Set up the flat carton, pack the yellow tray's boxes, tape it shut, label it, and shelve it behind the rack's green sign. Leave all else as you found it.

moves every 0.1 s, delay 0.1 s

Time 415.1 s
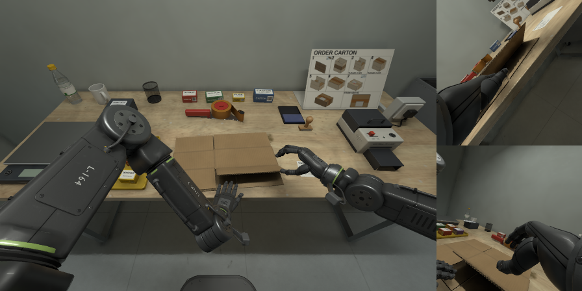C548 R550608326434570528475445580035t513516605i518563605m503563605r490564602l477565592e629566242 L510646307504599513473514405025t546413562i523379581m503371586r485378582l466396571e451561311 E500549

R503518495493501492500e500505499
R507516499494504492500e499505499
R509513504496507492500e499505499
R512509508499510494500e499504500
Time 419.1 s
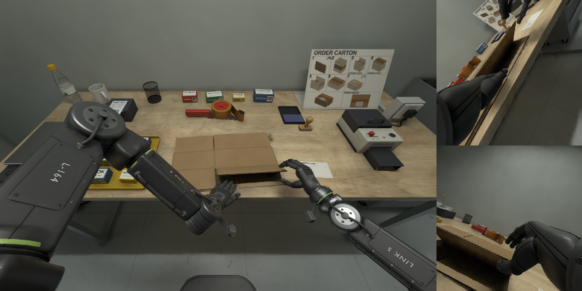C548 R557625330449566556495433574035t513516605i518563605m503563605r490564602l477565592e618594227 L506646309501600503456503410025t546413562i523379581m503371586r485378582l466396571e439559311 E500549

Le490510498
L499500498e476529492
Le464546485
L499500499e461555478
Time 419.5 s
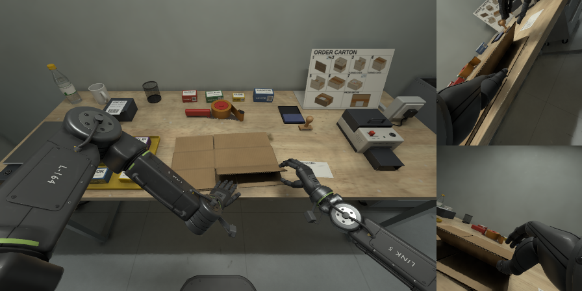C548 R557624330449566556495433574035t513516605i518563605m503563605r490564602l477565592e618593227 L506646309501600503456503410025t546413562i523379581m503371586r485378582l466396571e433565309 E500549

R499499499 Le463558472
Le468558467
Le473557463
L498501500501500499500e479556460
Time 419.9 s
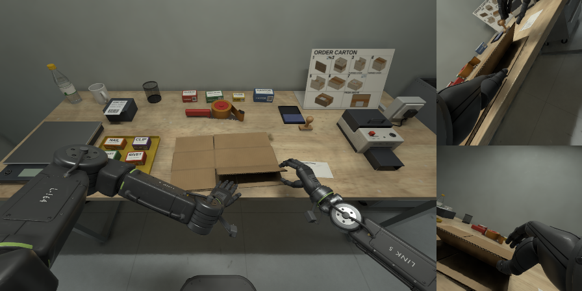C548 R557625330449566556495433574035t513516605i518563605m503563605r490564602l477565592e618593227 L507646309501600502456503410025t546413562i523379581m503371586r485378582l466396571e423584299 E500549

Le484554457
Le490542464
hold
L498500499
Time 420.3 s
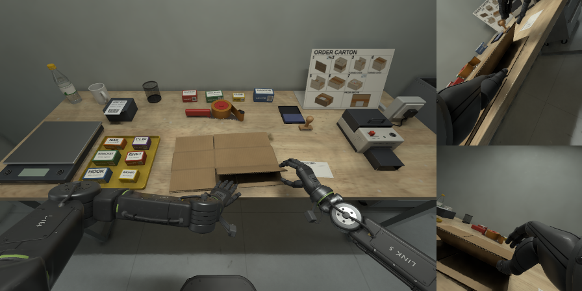C548 R557624330449566556495433574035t513516605i518563605m503563605r490564602l477565592e619593227 L507646309502600503456503410025t546413562i523379581m503371586r485378582l466396571e419598288 E500549

hold
hold
hold
R498502501 L499500501
R496505504 L499501504
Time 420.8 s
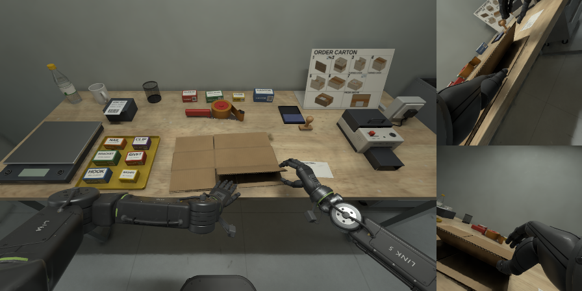C548 R557625330449566556495433574035t513516605i518563605m503563605r490564602l477565592e618593227 L506646309502600503456504410025t546413562i523379581m503371586r485378582l466396571e419599287 E500549

R494508507 L499502506
R492510509 L499503507
R491511510 L499504506
R490511509 L500504504
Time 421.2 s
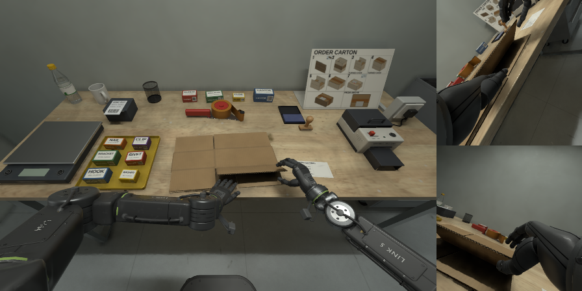C548 R555628333449566556495433574035t513516605i518563605m503563605r490564602l477565592e616597230 L506647311502600503456504410025t546413562i523379581m503371586r485378582l466396571e419599287 E500549

R492511509 L500505502
R493510509 L499505501
R493509509 L498506501
R493507508 L498506500
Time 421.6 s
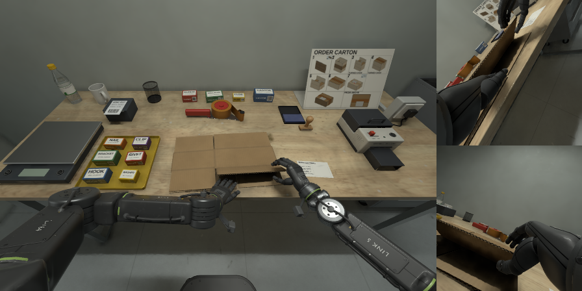C548 R552632336449566556495433574035t513516605i518563605m503563605r490564602l477565592e612602232 L506649312502600503456504410025t546413562i523379581m503371586r485378582l466396571e419599287 E500549

R494506508 L499507500
R495507507 L499506500
R496505506 L499505499
R497503503 L499504499
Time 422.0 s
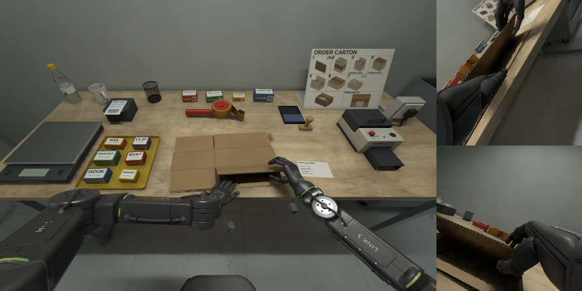C548 R551634339449566556495433574035t513516605i518563605m503563605r490564602l477565592e610605234 L506651313502600503456504410025t546413562i523379581m503370585r485378582l466396571e419600286 E500549

R498501501 L500503499
hold
Lm500502503
Lm501503503
hold
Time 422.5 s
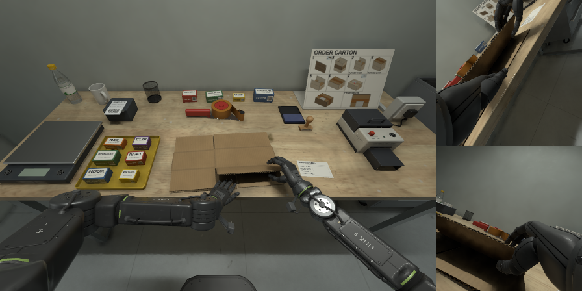C548 R551634340449566556495433574035t513516605i518563605m503563605r490564602l477565592e610605235 L506652313502600504456505410026t546413562i523379581m503369583r485378582l466396571e419600286 E500549

Lm501502502
Rt500505500i500495500m500495500r500495500l500496500 L499502499m501504504
L499503499m501503504
Rt500505500m500495500r500495500l500495500 L499504499
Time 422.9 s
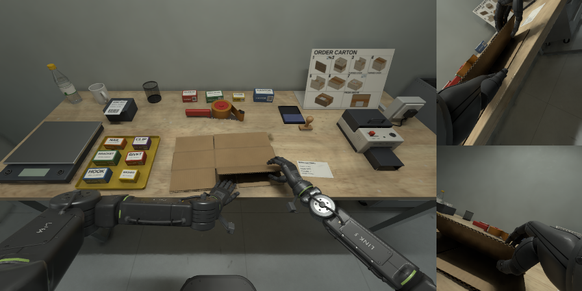C548 R551634340449566556495433574028t513519605i518560605m503560605r490560602l477563592e610605235 L506652313502600504456505410026t546413562i523379581m504369583r485378581l466396571e419600286 E500549

Rt500505500i500496500m500495500r500495500l500495500
Rt500505500i500496500m500495500r500495500l500495500 Li500502502m500505506
Rt500505500i500496500m500495500r500495500l500495500 Li500501501m500506507
Rt500504500i500495500m500495500r500494500l500495500 Li500502502r500501501
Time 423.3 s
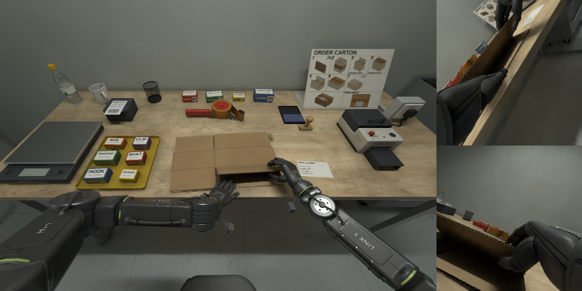C548 R551634340449566556495433574018t513524605i518555605m503554605r490555602l477557592e610605235 L506652313503600505456506410026t546413562i523379581m504369583r485377581l466396571e419601286 E500549

Rt500505500i500496500m500495500r500494500l500495500 Li500501500m500507508
Rt500505500i500495500m500495500r500494500l500494500 Lr499502502
Rt499505500i500495500m500494500r500494500l500494500 Lm501508509
Rt499505500i500495500m500494500r500494500l500494500 Li500501501
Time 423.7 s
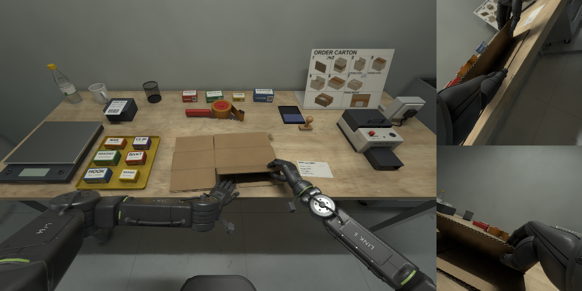C548 R551634340449566556495433574007t513530605i518550605m503548606r490548603l476550592e610605235 L506652313503600505456506410025t546413562i522380581m504369583r485378582l466396571e419601286 E500549

R500500500t500505500i500495500m500494500r500494500l500494500 Li500500501m501508509
Rt500501500i500495500m500498500r500499499 Lm501509509r500501501
Ri500495500m500500499r500500499
Rt501510497i500497499m500497498r500497499l501496500 Lm501509509
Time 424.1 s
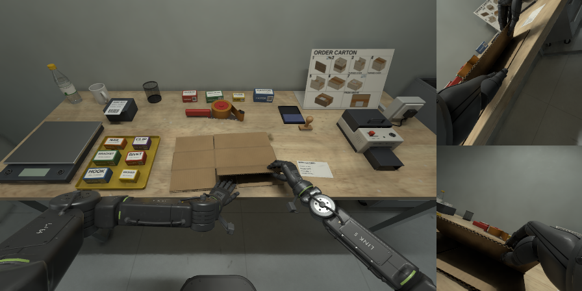C548 R551634340449566556495433574002t513530605i518544606m503545606r489545602l476545592e609605235 L506652313503600506456506410025t546413562i522379581m504370584r485379582l466396571e419601286 E500549

Rt502523491i499492496m500493497r501497499 Lm501509510
Rt504532483i499487492m501490495r501496498l501497499
R498498501t504534481i499486492r501495498l501497499 Lm500510510
R494493503498499501500i500487493m501490495l501496499e516481520
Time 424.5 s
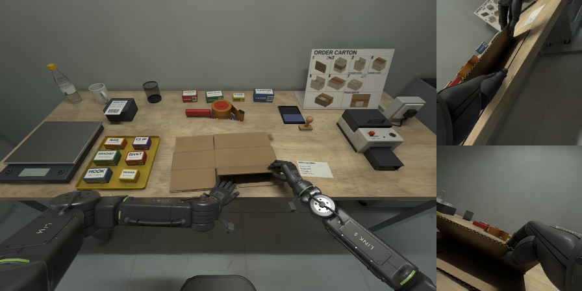C548 R551634340449566556495433574000t512533605i515543604m504544605r490545602l476543592e609605235 L506652313503600506456506410025t546413562i522380581m504370584r485379582l466396571e419601286 E500549

R497491505494500501500t504532482l501497499e530461535
R500488507490500500500l502496499 Lm501510510
R502485507487501499500 Lm503510510
R499479507486501499500 Lr500499500
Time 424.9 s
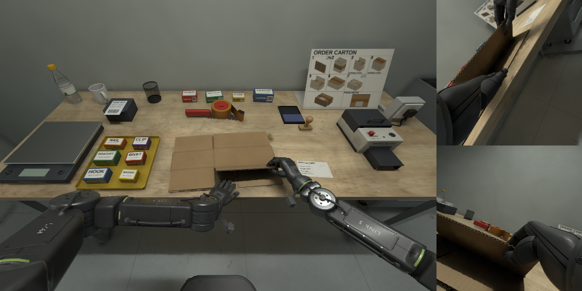C548 R549631342449570550494439579000t512533605i516543604m504543605r489544602l476543593e618592247 L506652313503600506456507410025t546413562i522380582m502371585r485379582l466396571e419601286 E500549

R497475506486501499500 Lm503510510
R496473504488501499500 Lm503510510
R495473502490501499500 Lr500500499
R494474500 Lm504510511r500501500
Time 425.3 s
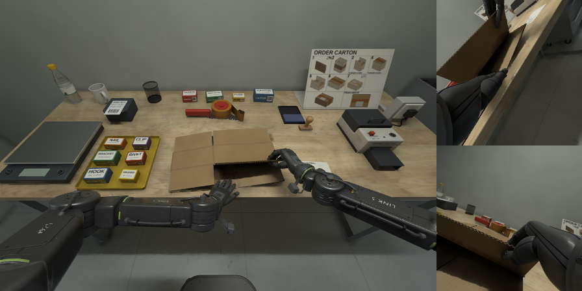C548 R549623343451577540494451587000t512533605i516543604m504543606r489544602l476543593e623579256 L506652313503600506456507410025t546413562i522380582m503371585r485378582l466396571e419601286 E500549

R493474500496500500500 Lm504511511
R492475500497500501500
R491475500 Lr500499500
R490475500498501501500
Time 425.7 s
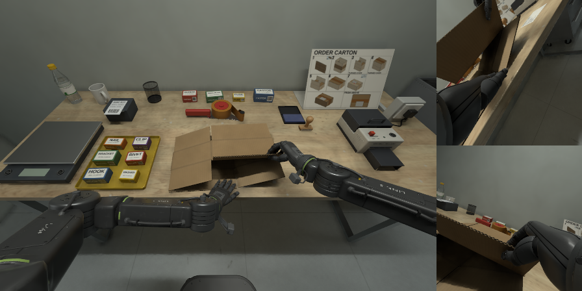C548 R546615344450579537494454589000t512533605i516543604m504543606r489544602l476543593e624573259 L506652313503600506457507410025t546413562i522380582m503371585r485378582l466396571e419601286 E500549

R488476500498501500500
R489479500
R491484500
R495490500499500501500i500488494l502496498
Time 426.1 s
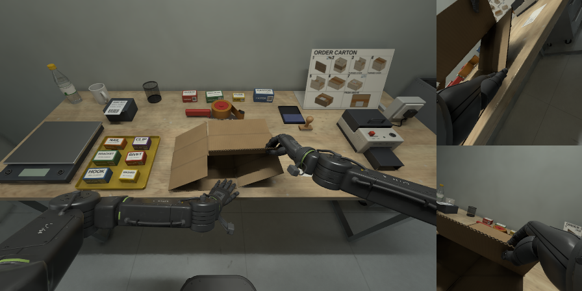C548 R543608344451579536494456590000t512533605i516543604m504543606r489544602l476543593e624571261 L506652313503600506457507410025t546413562i522380582m504371585r485378582l466396571e419601286 E500549

hold
R499498499 Lm503512511
Ri495492496
hold
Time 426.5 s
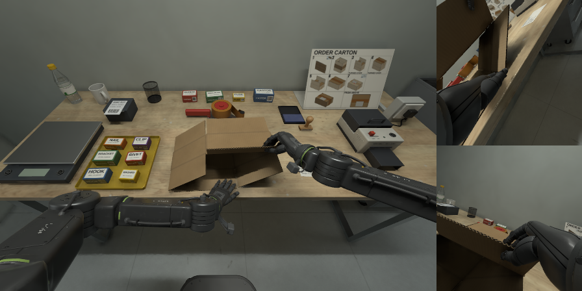C548 R542607344450579535494456590000t513532605i521542604m504542605r490543602l477542592e624571262 L506652313503600506457507410025t546413562i522380582m504371585r485378582l466396571e419601286 E500549

hold
R496494499500501500500i499489495
R491489498
R484482498 Lm503512512
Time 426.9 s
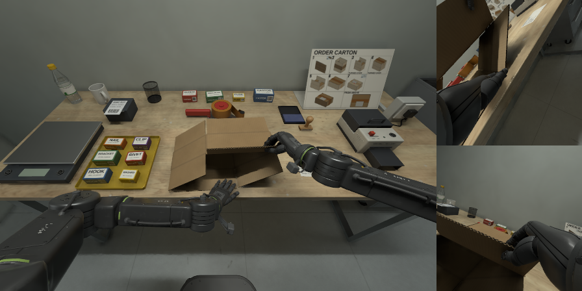C548 R542606343450579535494456590000t512532605i520542604m504543605r489543602l476542592e624571262 L506652313503600506457507410025t546413562i522380582m504371585r485378582l466396571e419601286 E500549

R479478498e494497516
R475475499t505533482i496491496l503496498
R472476499
R471477498
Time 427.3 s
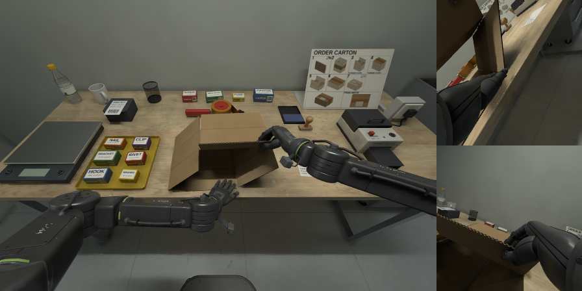C548 R535599343451579536494456590000t512532605i518543604m504543605r489543602l477542592e622570268 L506652313503600506457507410025t546413562i522380582m504371585r485378582l466396571e419601286 E500549

R470480498i498489495 Lm503512511
R468482497
R466484498
R464486498 Lm503512511
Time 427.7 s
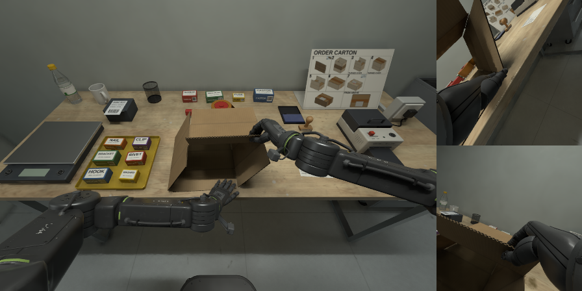C548 R525592343451579536494456590000t512532605i515543604m504543605r489543602l476542592e617572275 L506652313503600506457507410025t546413562i522380582m504371585r485378582l466396571e419601286 E500549

R463489498
R462492498e473508530
R462495498
R462497497
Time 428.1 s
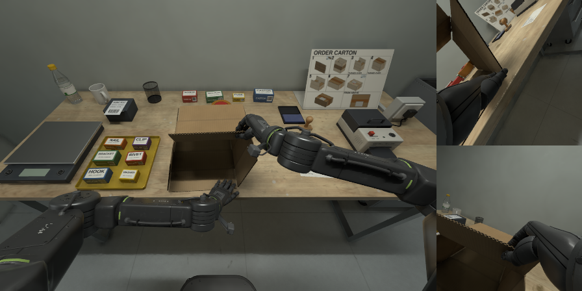C548 R513589342450579536494456590000t512532605i515542604m504543605r489543602l477542592e609574285 L506652313503600506457507410024t546413562i522380582m504371585r485378582l466396571e419601286 E500549

R462499497 Lm503512512
R463501497
R464503498e467510523 Lm503513512
R464506497 Lm503512512
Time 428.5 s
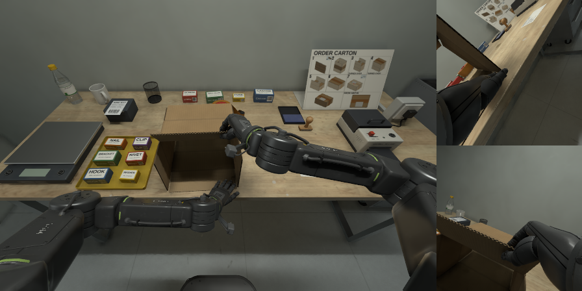C548 R502588341451579536494456590000t512532605i515542604m504543605r489543602l477542592e599578293 L506652313503600506457507410025t546413562i522380582m504371585r485378582l466396571e419601286 E500549

R465509497i502489494l501496498 Lm503512511
R465511497
R466513498 Lm503513512
R471512498i500491496
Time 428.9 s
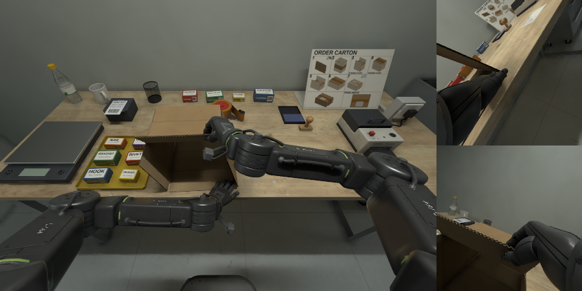C548 R490591340451579536494456590000t512532605i517542604m504543605r489543602l476542592e588581298 L506652313503600506457507410025t546413562i522380582m504371585r485378582l466396571e419601286 E500549

R479510498e479508507
R488507499 Lm502513512
hold
hold
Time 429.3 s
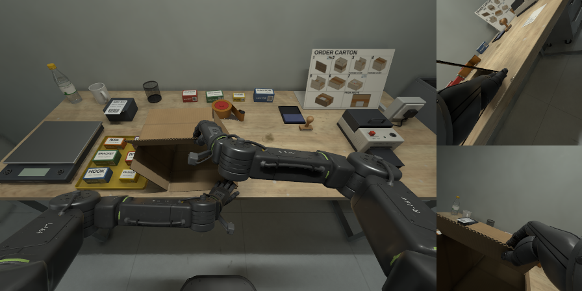C548 R485593339451579535494456590000t512532605i517542604m504543605r489544602l476542592e583583300 L507651313503600506457507410025t546413562i522380582m504371585r485378582l466396571e419601286 E500549

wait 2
R497504499
R492507499 Lm501513512
R486512499
R482516500 Lm501514512
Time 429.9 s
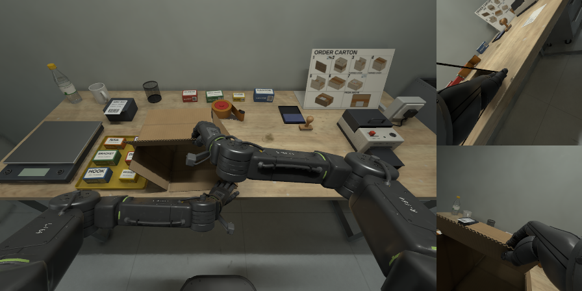C548 R483594339451579536494456590000t512532605i517542604m504543605r489544602l476542592e581584300 L506651313503600506457507410024t546413562i522380582m504371585r485378582l466396571e419601286 E500549

R480518500 Li500500499
R480519500
R480520500e480510500
R481521499i500492497 Li501500500m501515513
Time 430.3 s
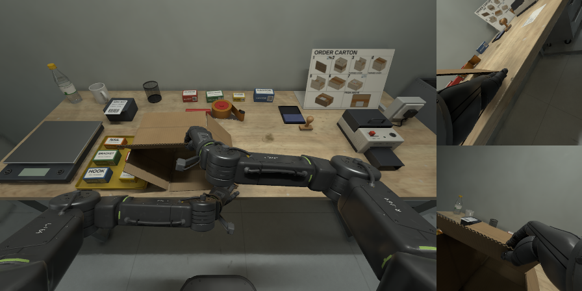C548 R476599339451579536494456590000t513532605i517542604m504543605r489544602l477542592e574588301 L507652313503600506456507410024t546413562i522381582m504371585r485378582l466396571e420601286 E500549

R484519499
R488515499 Lm501514513
R490513500i500487493l501498500
Li501499499
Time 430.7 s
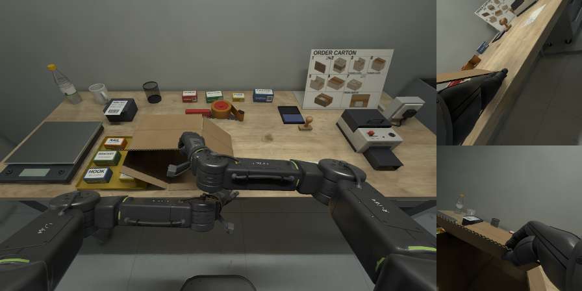C548 R472603339451579537494455589000t512532605i517542604m504544605r489544602l476542592e569590301 L506652314503600506457507410023t546413562i522381583m500372586r485378582l466396571e418601287 E500549

hold
Li502498499m506514513
Li502498498
Li502497497
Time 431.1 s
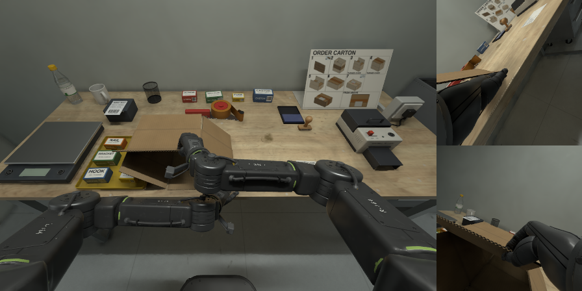C548 R471603339451579537494454589000t511532605i515542603m504544605r489545602l476543592e569590301 L506652314503600506457507410024t546413562i522380582m500372586r485378582l466396571e418601287 E500549

R496507503 Li501499498m507513512
R499502504498500501500 Li502498497m508513512
R505496504 Li502498497
R513489503499500501500 Li501497497m509513512
R520484501500500501500 L501504499m509513512
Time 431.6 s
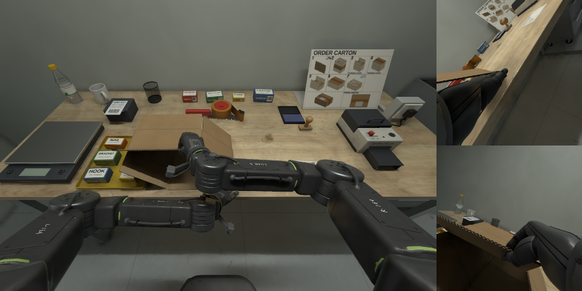C548 R473602339451579537494455589000t512532605i515542604m504543605r489544602l476542592e572589301 L506652313503600506457507410024t546413562i524379581m502371586r485378582l466396571e419601286 E500549

R527480499501501501500e525488499
R530481498502501501500 Li499500499
R530482499503501501500 Li499500500
R530484499504500501500 Li499500499m505513512
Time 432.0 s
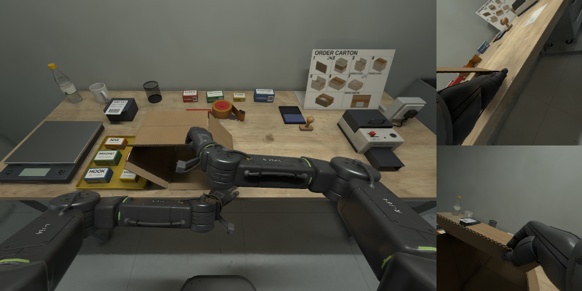C548 R481596339451578538495453588000t512532605i515542604m504543605r489544602l476542592e580586299 L506652313504600506457507410025t546413562i523378580m505372586r485378582l466396571e419601285 E500549

R530486500504500501500 Li499500500m504513511
R532487499505500500500 Li500501501
R534489499506500500500e533491487 Lm504512511
R535492498507501501500 Lm503512511
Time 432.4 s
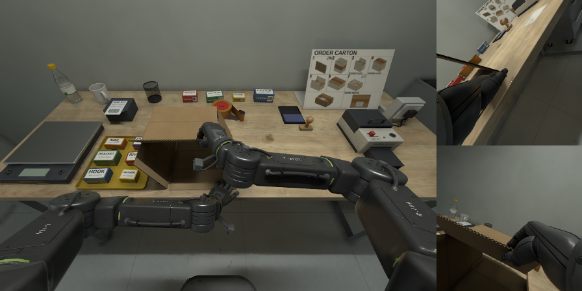C548 R490592339450576542494449586000t512532605i515542604m504543605r489544602l476542592e590583296 L506652313504600506457507410025t546413562i522379580m505372586r485378582l466396571e419601285 E500549

R536495497508501501500
R532498497508501501500
R526500497507500501500
R516502497
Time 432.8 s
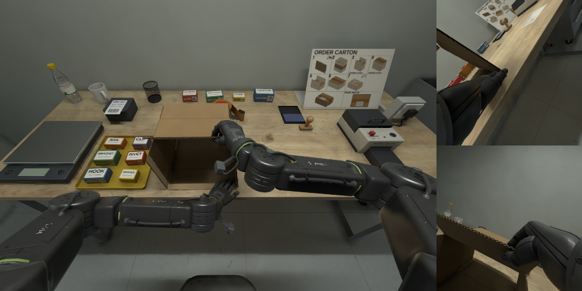C548 R501589338450571549495441581000t512532605i515542604m504543606r489544602l476542592e600582289 L506651313503600506457507410025t546413562i523379581m504371586r485378582l466396571e419601286 E500549

R509501499
R503501499t504533482i502486493l501497499 Lm503512511
hold
hold
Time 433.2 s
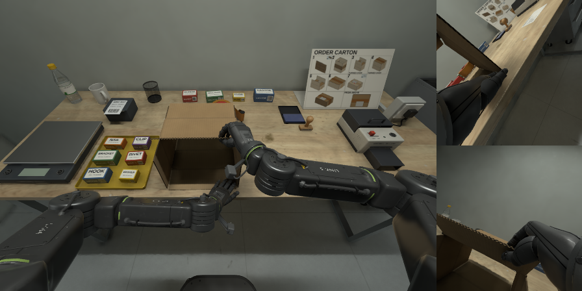C548 R504589338449570551495439579000t512532605i515542604m504543605r489544602l476542592e603582287 L506651313503600506457507410025t546413562i523379581m504371586r485378582l466396571e419601286 E500549

R500501500501500500500t502518493i501493497m500495498r500498499l501499499
Rt501500500i499500500m500499500r500499500l500501500
Rt500499500i499501500m500501500r500501500 Lm503511511
Rt500499500i499502500m500502500r500502500l500502500
